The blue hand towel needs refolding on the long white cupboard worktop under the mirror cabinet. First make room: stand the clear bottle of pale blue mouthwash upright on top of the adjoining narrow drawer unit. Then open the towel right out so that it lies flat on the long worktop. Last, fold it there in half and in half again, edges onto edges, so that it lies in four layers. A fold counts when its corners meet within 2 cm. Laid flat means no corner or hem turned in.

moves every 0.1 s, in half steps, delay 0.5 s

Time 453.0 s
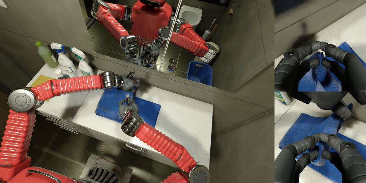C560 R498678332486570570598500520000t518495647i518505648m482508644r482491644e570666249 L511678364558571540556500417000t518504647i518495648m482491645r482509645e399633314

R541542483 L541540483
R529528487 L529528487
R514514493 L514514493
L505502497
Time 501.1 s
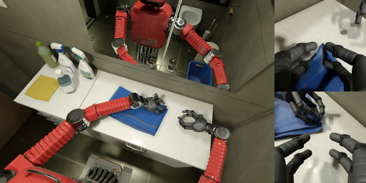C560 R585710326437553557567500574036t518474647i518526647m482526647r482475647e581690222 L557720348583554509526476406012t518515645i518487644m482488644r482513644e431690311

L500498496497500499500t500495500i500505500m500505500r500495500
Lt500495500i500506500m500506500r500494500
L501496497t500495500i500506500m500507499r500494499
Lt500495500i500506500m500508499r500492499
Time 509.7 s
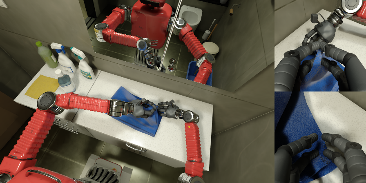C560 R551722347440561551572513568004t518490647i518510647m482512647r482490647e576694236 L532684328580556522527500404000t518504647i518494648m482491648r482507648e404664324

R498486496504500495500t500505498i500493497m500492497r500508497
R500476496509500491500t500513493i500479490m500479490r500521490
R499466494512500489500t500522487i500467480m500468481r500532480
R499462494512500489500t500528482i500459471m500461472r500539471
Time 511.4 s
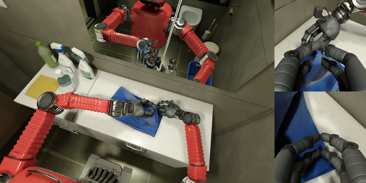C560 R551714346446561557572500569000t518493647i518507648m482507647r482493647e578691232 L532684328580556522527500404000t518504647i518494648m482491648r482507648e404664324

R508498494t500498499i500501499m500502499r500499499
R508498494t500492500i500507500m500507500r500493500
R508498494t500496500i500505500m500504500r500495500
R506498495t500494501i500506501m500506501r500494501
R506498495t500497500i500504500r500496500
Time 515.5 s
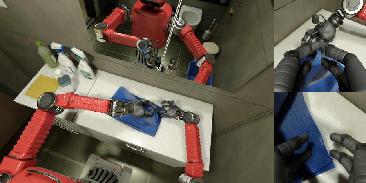C560 R553723347442561553572508569037t518473646i518525646m482526646r482474645e576695235 L532684328580556522527500404000t518504647i518494648m482491648r482507648e404664324

R497498495498500501500t500517494i500478491m500478491r500524491
Rt500494503i500511505m500510505r500492504
R498496496t500491505m500513506r500489505
R495496496t500493504i500514507m500511505r500490504
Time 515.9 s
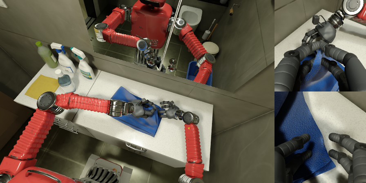C560 R552723347442561553572508569030t518476646i518521645m482522645r482477645e576695235 L532684328580556522527500404000t518504647i518494648m482491648r482507648e404664324

R495498496r500495502
R495500496t500501500m500500501r500499501e503494496
R495498496i500499500
R495498496t500505498i500492497m500492497r500507498
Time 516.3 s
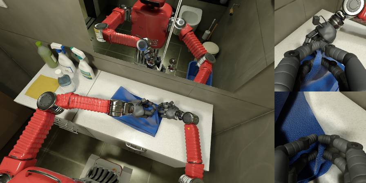C560 R552723346442562553572509569008t518485644i518509642m482512644r482487644e576695234 L532684328580556522527500404000t518504647i518494648m482491648r482507648e404664324

R495498496t500501501i500498500m500498500r500500501
R495498496t500503500i500496500m500496500r500503500
Rt500502501i500498501m500498501r500503501
R495498496t500505500i500496500m500496500
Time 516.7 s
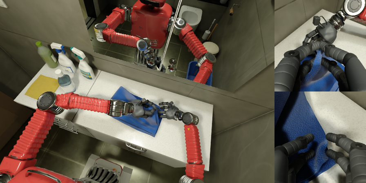C560 R551723346442562553572509569021t518481646i518518647m482519647r482482646e577695233 L532684328580556522527500404000t518504647i518494648m482491648r482507648e404664324

R495498496i500496500m500495500r500504500
Rt500504500i500496500r500504500
R498498496499500503500t500505500i500496500m500495500r500504500
R498498496i500496500m500495500r500504500
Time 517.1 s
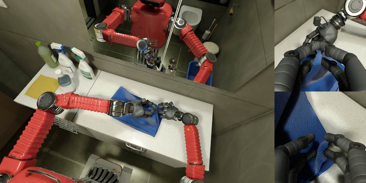C560 R551723345442562553572509569014t518484646i518514646m482515646r482485646e577694233 L532684328580556522527500404000t518504647i518494648m482491648r482507648e404664324

Rt500505500i500496500m500494500r500504500
Rt500505500i500496500m500494499r500505500
R497496499t500505500i500495500m500492499r500506500
R499492498t500506500i500494500m500497499
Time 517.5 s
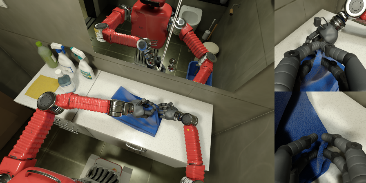C560 R550723345442562553572509569005t518489646i518510646m482511647r482489646e577694232 L532684328580556522527500404000t519504647i518494648m482491648r482507648e404664324

R502480499i500493499r500502499
R504468500t500508496i500488495m500486494r500513495
R504464500t500517491i500476487m500473487r500524488
R504466498t500525484i500465476m500462477r500535478
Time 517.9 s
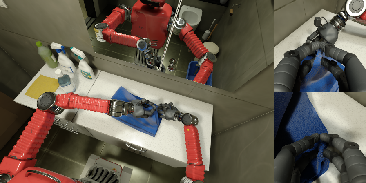C560 R550723344441561553572510569000t518494647i518507647m482510648r482490648e577694232 L532684328580556522527500404000t518504647i518494648m482491648r482507648e404664324

R504478498t500528482i500461472m500459472r500539473
hold
Rr500539474
hold
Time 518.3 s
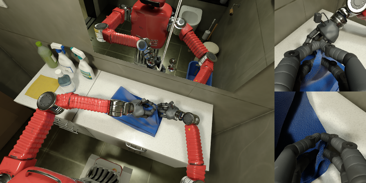C560 R551719345441561553572510569000t518495648i518507648m482510648r482491648e577693232 L532684328580556522527500404000t518504647i518494648m482491648r482507648e404664324

hold
R499496498
hold
hold
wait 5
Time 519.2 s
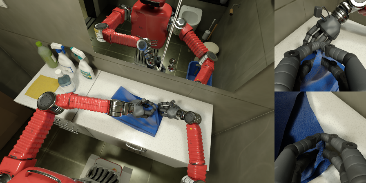C560 R551715345441561553572510569000t518497647i518506648m482509648r482492647e577691233 L532684328580556522527500404000t518504647i518494648m482491648r482507648e404664324

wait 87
R500488500
R503480501
R505474502
R510474502
R513480500
R517488498
R516494496
R510496497
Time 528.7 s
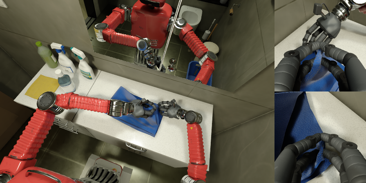C560 R552713345441561553572510569000t518497647i518506648m482509648r482492647e577691233 L532684328580556522527500404000t518504647i518494648m482491648r482507648e404664324

R504496498
hold
hold
hold
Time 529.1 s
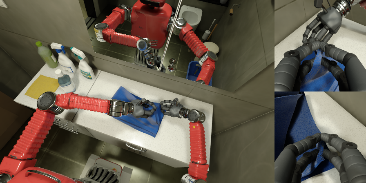C560 R555710345441561553572510569000t518497647i518506648m482508648r482492647e577689234 L532684328580556522527500404000t518504647i518494648m482491648r482507648e404664324

hold
hold
hold
hold
hold
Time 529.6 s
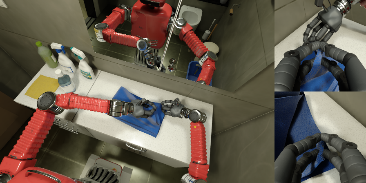C560 R556710345441561553572510569000t518497647i518506648m482508648r482492647e577689234 L532684328580556522527500404000t518504647i518494648m482491648r482507648e404664324

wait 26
R503502496
R505508497
R507516496
R509520495502500499500
R509520495503500496500
R506520495505500493500
R504520495507500492500
R503518494507500492500
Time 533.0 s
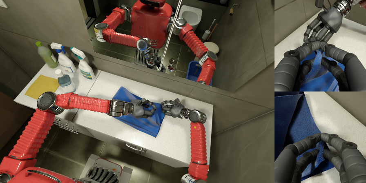C560 R556711345441561553572510569000t518497647i518506648m482508648r482492647e577690234 L532684328580556522527500404000t518504647i518494648m482491648r482507648e404664324

R504512495506500495500
R503508496504500495500
R502502499
R503498501t500526483i500462473m500460473
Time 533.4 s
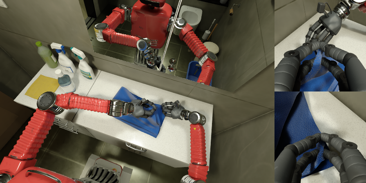C560 R558716344442562554572507569000t518497647i518506648m482509648r482492647e577692233 L532684328580556522527500404000t518504647i518494648m482491648r482507648e404664324

Rt500518488i500471481m500469481r500529482
R501494502t500508495i500485492m500483492r500516493
R504494503t500496499i500501498m500498498r500501499
R504496503t500498500i500500499m500497498r500502499
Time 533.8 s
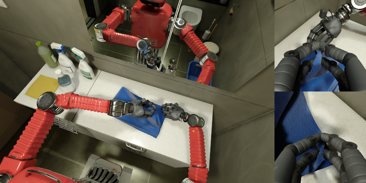C560 R559720344445562556572501569000t518497647i518506648m482509648r482492647e578693230 L532684328580556522527500404000t518504647i518494648m482491648r482507648e404664324

R504496503t500496500i500503500m500499498r500499499
R504494503t500498500m500498498r500501499
R505494502t500495500i500505500m500501498r500498499
R505494502t500499500i500502500m500499498r500501499
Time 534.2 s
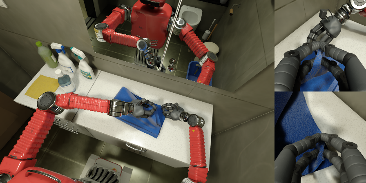C560 R560720344445562556572500569000t518496647i518506647m482509648r482492647e578693231 L532684328580556522527500404000t518504647i518494648m482491648r482507648e404664324

Rt500496500i500504499m500503498r500497498
R501496502t500499500i500502500m500502499r500499499
R504496503t500495500i500505500m500506500r500495499
Rt500498500i500503500m500503501r500497500
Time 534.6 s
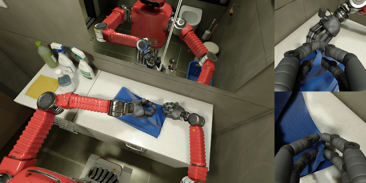C560 R560720345445562556572501569001t518491647i518508647m482510647r482489647e577693232 L532684328580556522527500404000t518504647i518494648m482491648r482507648e404664324

R504494498t500495500i500505500m500505501r500495500
R505492497t500498500i500502500m500502501r500499501
R512486492t500495500i500505500m500505501r500496501
R516482487t500498500i500502500m500502501r500499501
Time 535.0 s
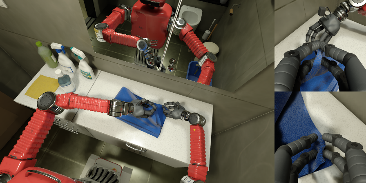C560 R561719346445562557572500569008t518488647i518512646m482512645r482487646e577693233 L532684328580556522527500404000t518504647i518494648m482491648r482507648e404664324

R520478483t500495500i500505500m500505500r500496500
R522478482t500499500i500502500m500501500r500499500
R523478484t500496500i500505500m500504500r500496500
R521480484t500499500i500502500m500501500r500498500
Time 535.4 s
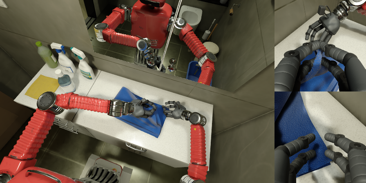C560 R562719346445562557572500569017t518483647i518516647m482517646r482482646e577693233 L532684328580556522527500404000t518504647i518494648m482491648r482507648e404664324

R512486489t500496500i500504500m500505500r500495500
R506490495t500493500i500507500m500507500r500493500
Rt500490500i500510500m500510500r500490500
Rt500489500i500511500m500511500r500489500
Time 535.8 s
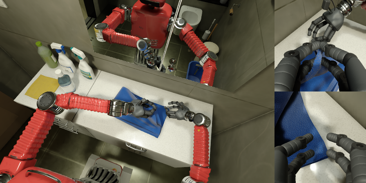C560 R566715343445562557572500569025t518479647i518520647m482520647r482480647e578691232 L532684328580556522527500404000t518504647i518494648m482491648r482507648e404664324

Rt500490500i500510500m500510500r500490500
Rt500494500m500507500
hold
hold
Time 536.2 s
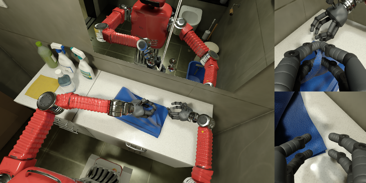C560 R570713341445562557572500569031t518476647i518523647m482523647r482476647e578690230 L532684328580556522527500404000t518504647i518494648m482491648r482507648e404664324

R495502503t500501500i500499500m500499500r500501500
R487506509499500503500t500502500i500498500m500498500r500502500
R479512516496500505500i500497500m500497500r500504500
R474516520494500505500t500509499i500487498m500487498r500514498
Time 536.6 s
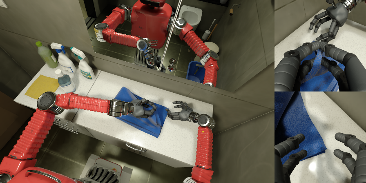C560 R570713341445562557572500569058t518463647i518536647m482536647r482464647e578690231 L532684328580556522527500404000t518504647i518494648m482491648r482507648e404664324

R474518520494500505500t500503500i500497500m500497500r500503500
R475520517497500506500t500502500i500498500m500498500r500502500
R485522510497502504500t500500501
R493522504t500501500r500499500
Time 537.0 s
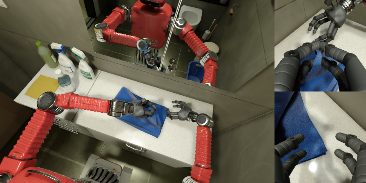C560 R568714343445562556572502569057t518463647i518536647m482536647r482464647e578690231 L532684328580556522527500404000t518504647i518494648m482491648r482507648e404664324

R498520501
R499514498t500502500i500499500m500499500r500501500e501502502
R499506498t500504499i500495499m500495499r500505499e502498499
R498500496500500500500t500501500i500499500m500499500r500501500
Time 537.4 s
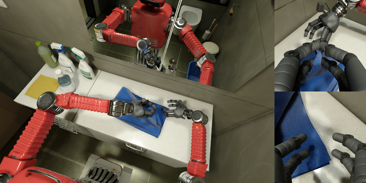C560 R563719347442561554572508569047t518468647i518531646m482531646r482470647e576692237 L532684328580556522527500404000t519504647i518494648m482491648r482507648e404664324

R497500495t500501500i500499500m500499500r500501500
R497498495t500507498i500491498m500491498r500510498
R495498496t500515496i500479494m500479494r500521494
R495498496t500517495i500476492m500476492r500524492
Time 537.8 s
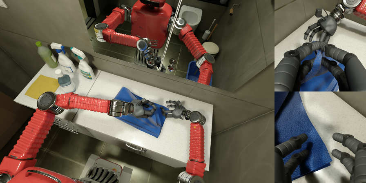C560 R562723348442561554572508569046t518469647i518531646m482531646r482469647e575694237 L532684328580556522527500404000t518504647i518494648m482491648r482507648e404664324

Rt500520493i500473489m500473489r500529488
R498498496t500493503i500509505m500509505r500492504
R497496495t500489506m500513507r500488506
R495496496498500501500t500492505i500514507m500511505r500490505
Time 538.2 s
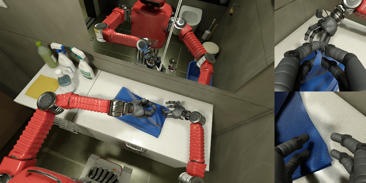C560 R562723347442561554572508569034t518475645i518524645m482525645r482475646e576694236 L532684328580556522527500404000t518504647i518494648m482491648r482507648e404664324

R495498496t500501501i500499501m500499501r500500501
R495498496t500501500i500500501m500499500r500499501
R495498496t500502500i500499501m500497500r500502501
R495498496t500506498i500494498m500493497r500507498
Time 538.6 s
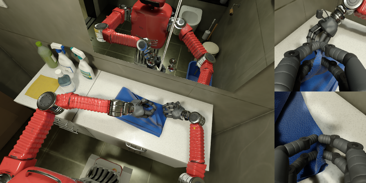C560 R561723347442561554572508569007t518486643i518509642m482512643r482487643e576694236 L532684328580556522527500404000t519504647i518494648m482491648r482507648e404664324

R495498496t500501500i500499500m500499500r500500501
Rt500502501i500497501m500497501r500501501
R498496496t500502501i500499501r500502501
R497496495t500504501i500496501m500496501r500503501
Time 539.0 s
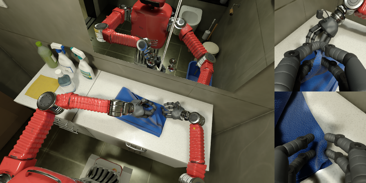C560 R561723346442562553572509568018t518482646i518515646m482518646r482483646e576694235 L532684328580556522527500404000t518504647i518494648m482491648r482507648e404664324

R495498496501500502500t500505500i500495500m500495500r500504501
R495498496t500505500i500495500m500494500r500504501
Rt500506499i500494499m500493499r500505500
R496498497t500505500i500494500m500493499r500506500
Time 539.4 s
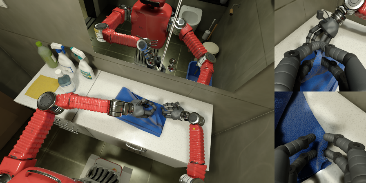C560 R560723345442562553572509568014t518484646i518514646m482515646r482486646e576694234 L532684328580556522527500404000t518504647i518494648m482491648r482507648e404664324

Rt500505500i500495500m500492499r500506500
Rt500505500i500494500m500496499r500502499
R497496499t500506500i500493499m500496498
R496494497t500508496i500488494m500485493r500513494
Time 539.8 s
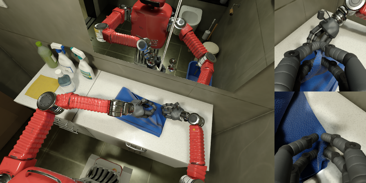C560 R560723345441561553572510568002t518491647i518509647m482512648r482490647e577694233 L532684328580556522527500404000t518504647i518494648m482491648r482507648e404664324

R495482496t500516491i500476486m500474487r500525488
R495468494t500524485i500465476m500463478r500536479
R494456492t500527482i500462472m500459473r500539474
R492456488t500527483r500539474
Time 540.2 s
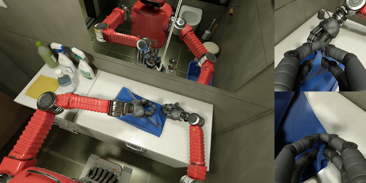C560 R559723344441561553572510568000t518494648i518507649m482512649r482490648e577694233 L532684328580556522527500404000t518504647i518494648m482491648r482507648e404664324

R493458486
R491458482t501526484i500462473
R487460480
R488464477
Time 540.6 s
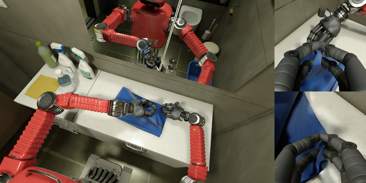C560 R558719344441561553572510568000t518496647i518505648m482510648r482493647e577693233 L532684328580556522527500404000t518504647i518494648m482491648r482507648e404664324

R493470479
R501478484
R508486489
R512492492
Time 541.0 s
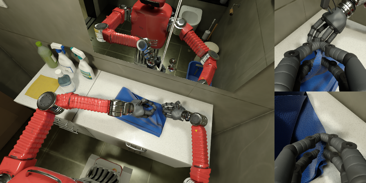C560 R557710341441561553572509568000t518496647i518505648m482510648r482493647e579690230 L532684328580556522527500404000t518504647i518494648m482491648r482507648e404664324

R508496494
R504498495
hold
hold
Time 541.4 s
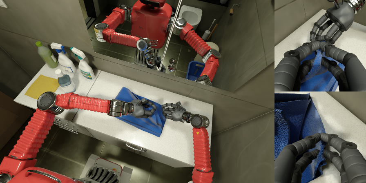C560 R556705337442561553572510568000t519496647i518505648m482510648r482493647e580688227 L532684328580556522527500404000t518504647i518494648m482491648r482507648e404664324

hold
hold
hold
hold
